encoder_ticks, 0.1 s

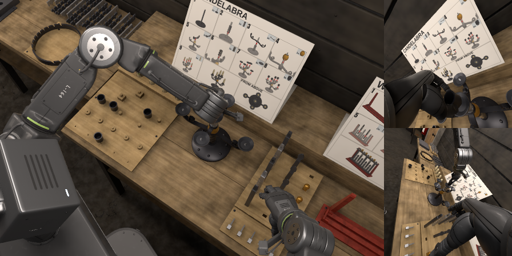R joints -40 118 44 110 130 -51 -35, 472 -226 324, 0 0 -100, 44 90 0, 81, tips 13 -10 103, 18 89 104, 3 89 105, -11 90 102, -24 88 86. L joints 118 15 -130 92 82 -75 118, 585 113 239, 1 1 -100, -72 -69 -1, 15, tips 12 -19 104, 15 -55 106, 5 -38 53, -8 -36 47, -18 -35 43. Torso joints 786. Base. Camera 188 -290 1190, 28 37 -89, 80 -59 1
1591,3385,2548,3299,3524,1468,1655,81,13,-10,103,18,89,104,3,89,105,-11,90,102,-24,88,86,3393,2216,572,3090,2985,1197,3390,15,12,-19,104,15,-55,106,5,-38,53,-8,-36,47,-18,-35,43,786,0,0,2048

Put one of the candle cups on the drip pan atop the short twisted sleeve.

1591,3385,2548,3300,3524,1468,1655,81,13,-10,103,18,89,104,3,89,105,-11,90,102,-24,88,86,3386,2207,566,3088,2978,1192,3394,0,15,-42,97,17,-32,96,5,-38,53,-8,-35,47,-18,-34,43,786,0,0,2048
